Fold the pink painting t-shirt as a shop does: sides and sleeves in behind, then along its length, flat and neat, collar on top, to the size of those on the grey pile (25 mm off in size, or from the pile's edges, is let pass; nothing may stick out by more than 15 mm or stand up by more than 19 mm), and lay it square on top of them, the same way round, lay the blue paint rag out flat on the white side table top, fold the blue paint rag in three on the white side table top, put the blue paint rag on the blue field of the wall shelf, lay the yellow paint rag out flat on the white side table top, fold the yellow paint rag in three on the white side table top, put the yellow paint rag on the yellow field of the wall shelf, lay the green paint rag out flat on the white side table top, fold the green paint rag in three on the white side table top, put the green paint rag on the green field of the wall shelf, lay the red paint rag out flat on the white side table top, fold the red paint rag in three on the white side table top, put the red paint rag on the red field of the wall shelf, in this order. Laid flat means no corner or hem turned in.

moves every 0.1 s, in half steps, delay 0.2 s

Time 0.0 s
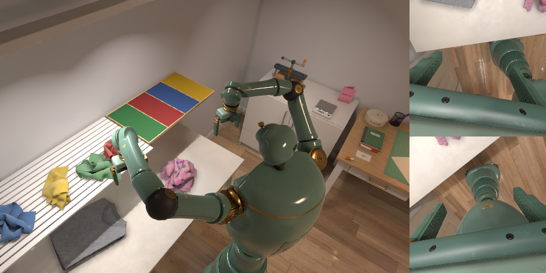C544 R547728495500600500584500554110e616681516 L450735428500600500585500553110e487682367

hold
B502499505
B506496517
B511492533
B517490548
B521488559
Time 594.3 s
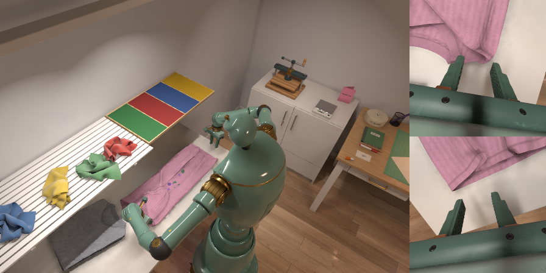C544 R548859595494598480436512576044e621787606 L454862452524591534581500442044e483787380

hold
hold
L487500494500498500505
L471500487500496500517
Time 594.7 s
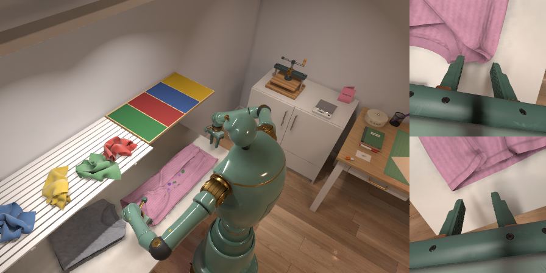C544 R548859595495598480436512576044e621787606 L454862452525591534581500442044e483787380

L453500477499494498500
L437500471499490498511
L429500466499488498500
L431500465499488498511
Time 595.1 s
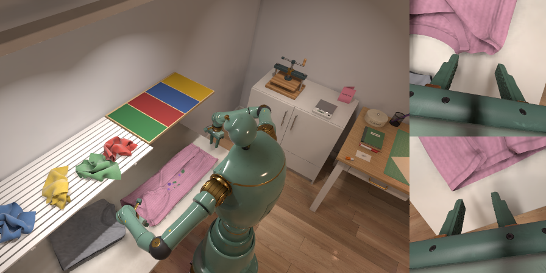C544 R548859595494598480436512576044e621787606 L446862448524591535583499445071e482788381

L432500467499490498500
L436500469497490499505
L446500474497492499500
L463498483498494501500
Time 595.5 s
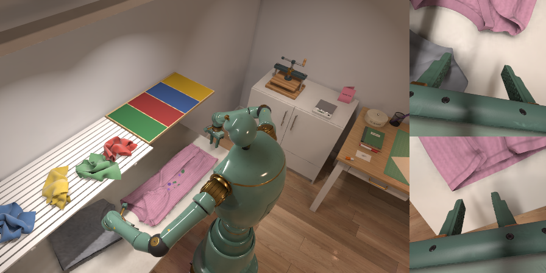C544 R548859595494598480436512576044e621787606 L429862440523590537588497453088e479794388

L483498492
hold
hold
hold
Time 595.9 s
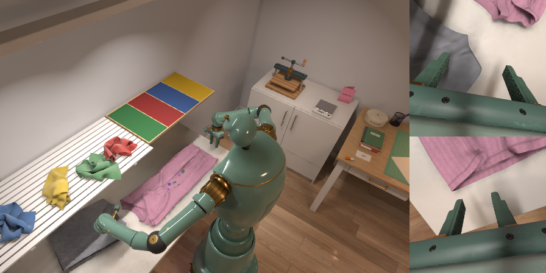C544 R548859595495598480436512576044e621787606 L424862438522590537589497455088e477795390

R499502498500504500500 L503500512500498500497
R495504496502508499500 L508498528498498501488
R491506496504512495500 L516496549
R486508497506516494503 L521494564498500504492
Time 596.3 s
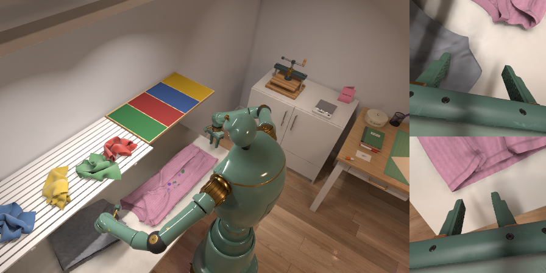C544 R547859595494598481438512578044e620787606 L425862441521591536590497456076e477795391

R485512498505518497500 L524496570
R485512495505520497495 L524496570498500504492
R487512494507520496500 L522498566498500504500
R485512495507518496500 L521498567498498504494
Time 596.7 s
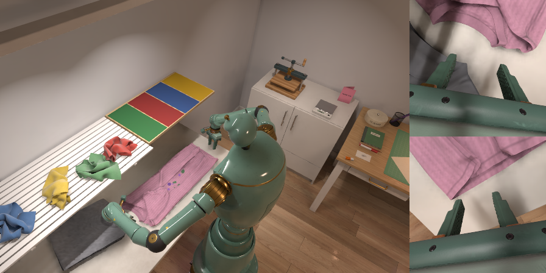C544 R544861594495599484448511585047e617788606 L429861453519592535590498456059e477797392

R485512495507518496500 L519500568498498504500
R485512495507518496500 L520504570498498504496
R486512497505516497500 L519510568495498503500
R486512497506516499500e479502501 L516512568493498504496
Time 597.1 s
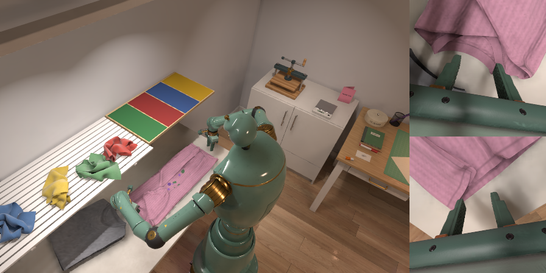C544 R541865593497600491463508592042e611791605 L434862470516593533590500457050e474802400

R485514495506516499503 L515512566490496504500
R482514494508516497500 L516512568490496504496
R485514495507514496496 L513512567492496505500
R487512494506514499495 L513514567493496504500
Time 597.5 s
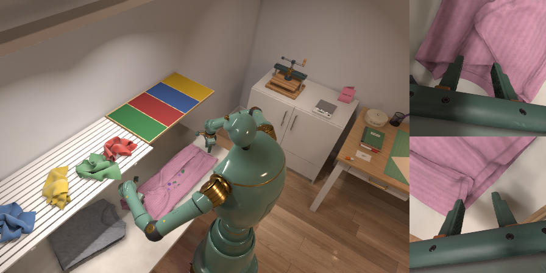C544 R538867592498600495473505596045e608792605 L437864484513595527591499459042e472806408

R491510496504512500500 L511510552495498503500
R494506499503508498500 L507506534495498503500
R496502498 L503502517
L503500505500500500503
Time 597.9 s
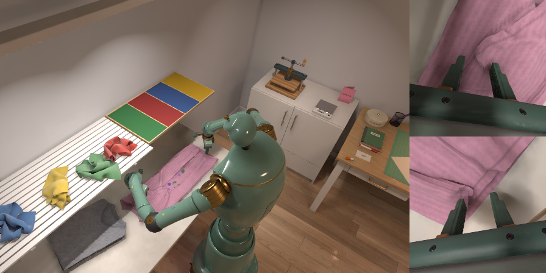C544 R535870591500600499482501598040e603794605 L440867496510597523592500461042e471809421

hold
L501498497500500500496
hold
L500500500
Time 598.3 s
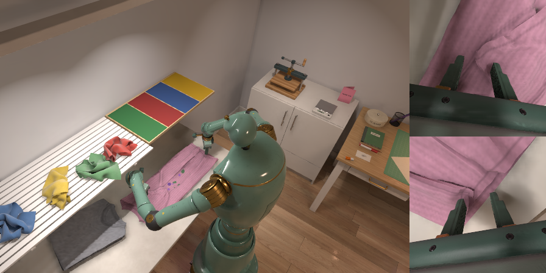C544 R535870591500600500483501599040e602794604 L440867498510597522592500461040e471810423

hold
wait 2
R501502497 L501502502497500502500
R500506493 L501506502493500504500
R498508489 L503512505489500505500
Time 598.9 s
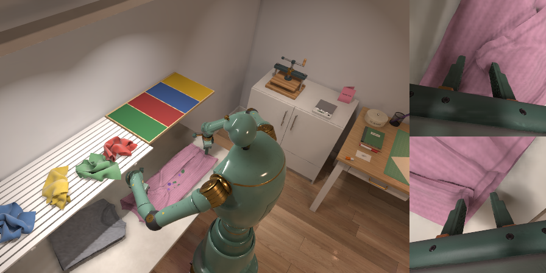C544 R535870591500600499483501599040e602794604 L440867498509597522592500461040e471810424

R497510488 L504516507485502507500
R497514488 L503518505484502508500
R497516488501500502500 L505520504485500507500
R498516489 L502518503492500505500
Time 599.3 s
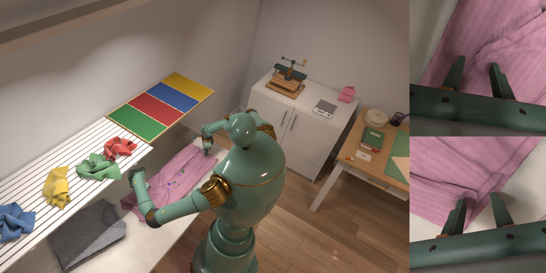C544 R534873589500600499483501599040e601796604 L441870499505599513592500461040e470811429

R500516493 L502518503497500502500
R500514496 L501516502
R500510500 L501510502
R501506502
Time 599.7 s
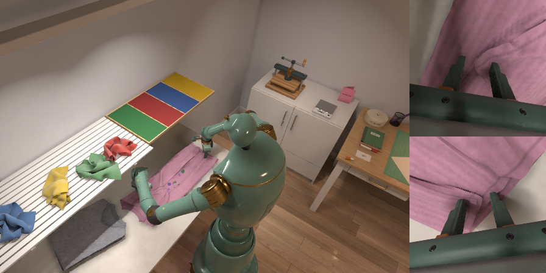C544 R534876587500600500483500599040e600798603 L441874500503600507592500461040e471812431

L502500499
hold
hold
R500500500502500499492 L500500500500500500490
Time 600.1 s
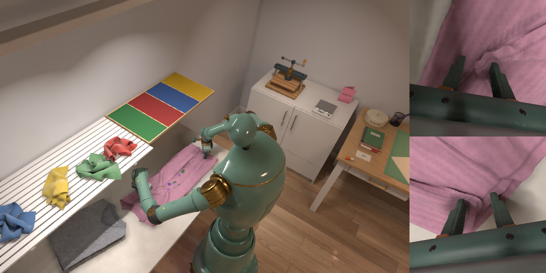C544 R534877587500600500483500599040e600798602 L441876500503600507592500461040e471812432

L502500499500500500490
R499498498500500500500
L502498499500500500503
hold
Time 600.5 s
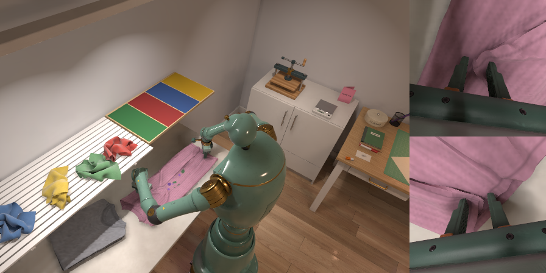C544 R534877587500600500483500599032e600798602 L441876500503600507592500461030e471812432

R502500499
R502500499500500500495 L500500500500500500493
L502500499
hold
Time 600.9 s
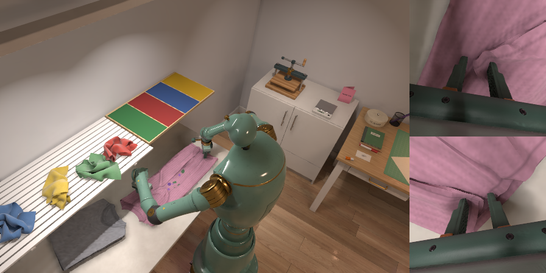C544 R534877587500600500483500599032e600798602 L441876500503600507592500461033e471812432

hold
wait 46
R502500499500500500490 L502498499500500500493
R502500499500500500490
R502498499500500500490
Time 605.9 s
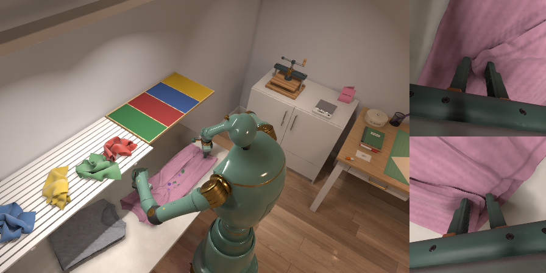C544 R534877587500600500483500599027e600798602 L442876500503600507592500461026e471812432

R502498499500500500503
hold
R500500500500500500491 L500500500500500500492
L502500499
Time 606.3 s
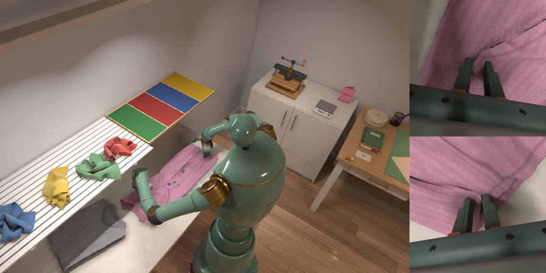C544 R534877587500600500483500599020e600798603 L442875500503600507592500461019e471812431

R501500497
hold
hold
R500500500500500500497 L500500500500500500496
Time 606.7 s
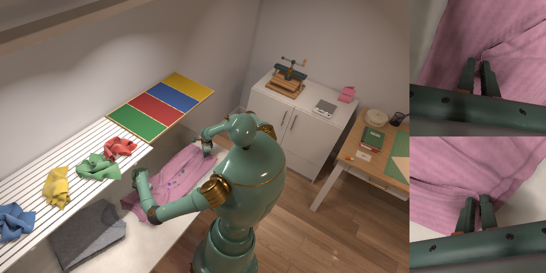C544 R534877586500600500483500599011e600798602 L442876500503600507592500461011e471812431

R499500498500500500497
L503498501500500500503
hold
R502498499
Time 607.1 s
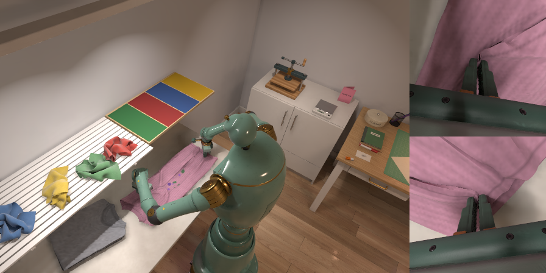C544 R534877586500600500483500599007e600798602 L442876500503600507592500461005e471812431

R502498499500500500495 L500500500500500500495
L502500499
R500500500
hold
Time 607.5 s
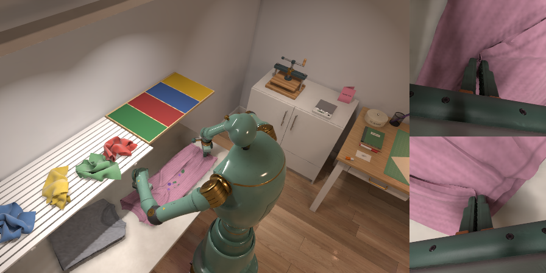C544 R534877586500600500483500599002e600798602 L442876500503600507592500461007e471812431

hold
L502498499
R502498499
R502492496 L503492498
R502484496 L506484499
R507478496 L508476497
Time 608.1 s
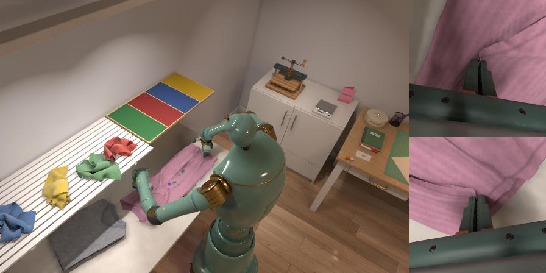C544 R534877586500600500483500599002e600798603 L442875499503600507592500461002e471812431

R508474495 L507472496
R508472495 L506470494
R504474495 L506474494
R502484496 L502484496
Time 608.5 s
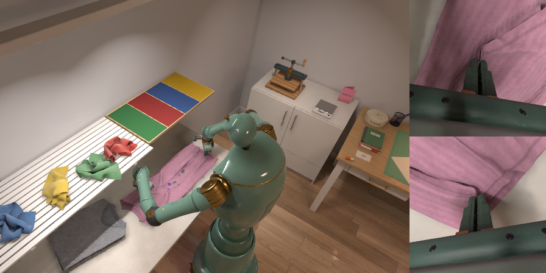C544 R535872585500600500483500599002e601796604 L444870499503600507592500461002e470811429

R502494499 Le503504501
hold
hold
hold
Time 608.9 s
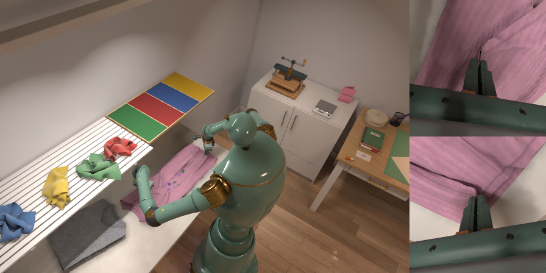C544 R535869584500600500483500599002e602795604 L444867498503600507592500461002e470810428

R503494498 L509488492501500506500
R508486497 L521476485503500512500
R515476493 L536462471504502518500
R518470491 L544448461505502523500
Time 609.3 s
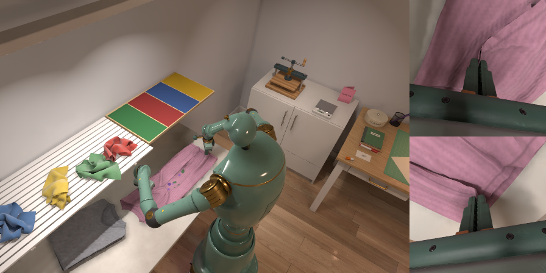C544 R536868584500600500483500599002e603794605 L446865497498600508592505461002e470809424

R519466488 L546440460505502520500
R517462489502500499500 L546436464503502512500
R515458493 L545432467
R512456493 L542426469497504499500
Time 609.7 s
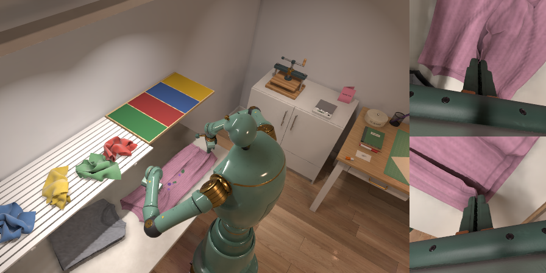C544 R539862582500600500483500599002e605791606 L455854489484598512590519460002e471805413

R510450494 L538424470496504498500
R510444494 L531422474495504496500
R507434496 L523422481494502494500
R503426498 L518422487493502493500
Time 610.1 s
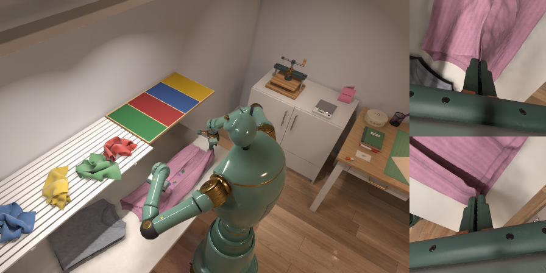C544 R542851581500600501483499599002e608786607 L464838483484598511589519458002e468796406

R501418502 L514420489494502490500
R502410503 L511420491494500490500
R501410502 L506420494492500491500
R498412501 L505418497492500491500
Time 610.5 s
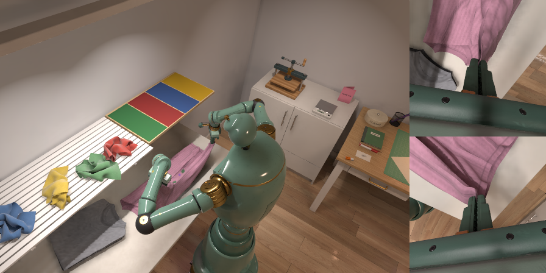C544 R543834581500600501483499599002e609778609 L467821480490599507589512456002e464785406

R497412502 L507418496494500490500
R499414503 L507420493494500490500
R501432502 L507438496495500492500
R500452500 L504456500e498456508
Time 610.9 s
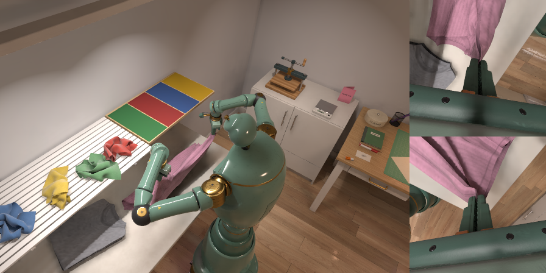C544 R542813581500600501483499599002e608765610 L469801478497600502590503456002e461769410

R500476500 L500478500
R500492500 L500492500499500498500
hold
hold
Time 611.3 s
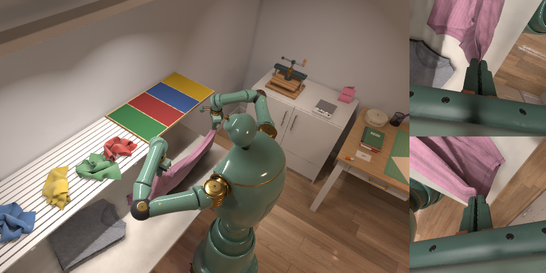C544 R543806581500600501483499599002e608761610 L469796478499600500590501456002e460764410

hold
hold
hold
hold
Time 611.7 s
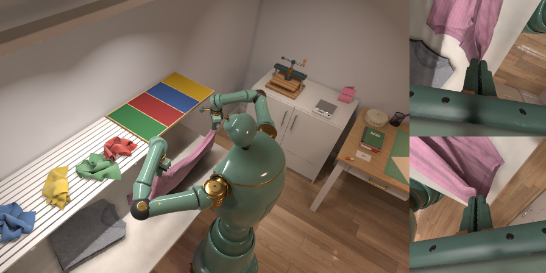C544 R542806581500600501483499599002e608761610 L469796478500600500590500456002e460764410

hold
R503496501 L500496500
R503488501e506488499 L500490500e502482499
R501482502e507478496 L500482500e503468498
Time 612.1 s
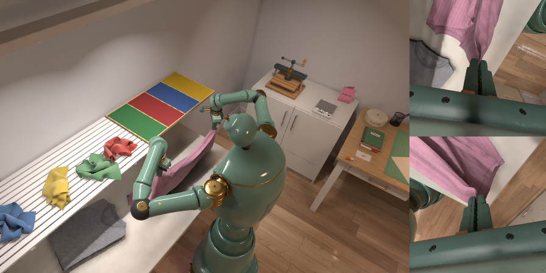C544 R542806581500600501483499599002e608761610 L469796479500600500590500456002e460764411

R503476501e507472496 L502474499e505466497
R502470499e506466494 L502470499e507462496
R502464499e506460494 L502464499e507456496
R502458499e506454494 L502458499e507450496
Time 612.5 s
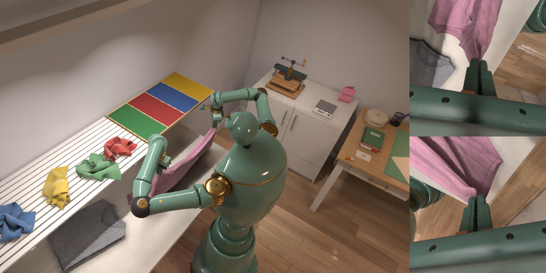C544 R543802582500600501483499599002e608757609 L469791479500600500590500456002e461758410

R502452499501500502500e506452494 L502452499501500502500e508448497
R500446500e503448493 L500446500e507446500
R500448500e503448493 L500446500e507444500
R501454497e501452494 L502454499e506448499
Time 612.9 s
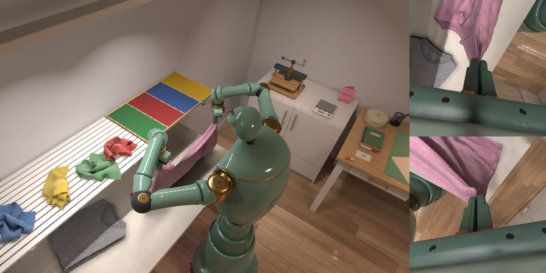C544 R543790582499600501483499599002e610744607 L469780479499600500590501456002e463744409

R502456499e501454494 L502458499e506452499
R500456500e504454495 L502456499e504454500
R500456500e502454496 L500454500e504452500
R502454499e502452496 L500454500e504450500
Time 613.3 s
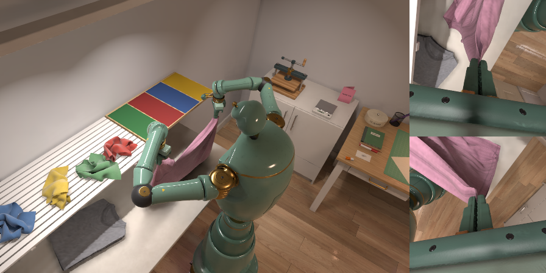C544 R543782582499600501483499599002e610736606 L469771479499600500590501456002e464736409

R502454499e502452496 L502456499e504452500
R500454500e502452496 L502454499e504452500
R500454500e502452496 L500454500e504450500
R500458500e502456496 L499458498e504452500
